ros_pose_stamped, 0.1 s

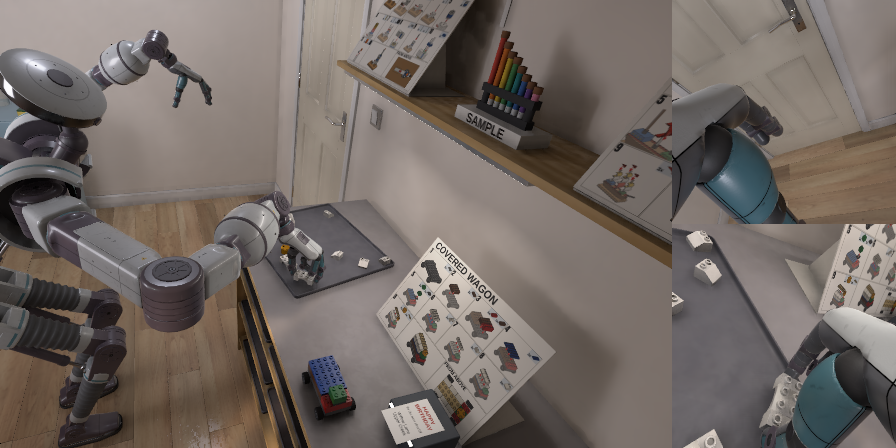R 740 -402 40, 0 0 -100, 66 -75 0, 36, tips 22 19 153, 22 96 155, 9 54 80. L 600 481 329, 0 0 -100, -98 -18 0, 119, tips 21 14 152, 30 -130 154, 6 -130 154. Camera 269 -1279 866, 46 71 -53, 87 -47 11
right_pose: {position: {x: 0.7396, y: -0.4024, z: 0.0402}, orientation: {x: 0.936, y: 0.351, z: 0.001, w: 0.001}}
right_gripper: {position: 0.0359}
right_thumb: {thumb_x: 0.0216, thumb_y: 0.0188, thumb_z: 0.1532}
right_index: {index_x: 0.0215, index_y: 0.0961, index_z: 0.1546}
right_middle: {middle_x: 0.0088, middle_y: 0.0542, middle_z: 0.0799}
left_pose: {position: {x: 0.5996, y: 0.4809, z: 0.3293}, orientation: {x: -0.767, y: 0.642, z: 0.000, w: 0.000}}
left_gripper: {position: 0.1190}
left_thumb: {thumb_x: 0.0214, thumb_y: 0.0135, thumb_z: 0.1519}
left_index: {index_x: 0.0299, index_y: -0.1296, index_z: 0.1536}
left_middle: {middle_x: 0.0058, middle_y: -0.1302, middle_z: 0.1545}

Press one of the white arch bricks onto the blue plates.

right_pose: {position: {x: 0.7393, y: -0.4053, z: 0.0632}, orientation: {x: 0.935, y: 0.355, z: 0.001, w: 0.001}}
right_gripper: {position: 0.0211}
right_thumb: {thumb_x: 0.0233, thumb_y: 0.0482, thumb_z: 0.1472}
right_index: {index_x: 0.0248, index_y: 0.0669, index_z: 0.1487}
right_middle: {middle_x: 0.0088, middle_y: 0.0549, middle_z: 0.0788}
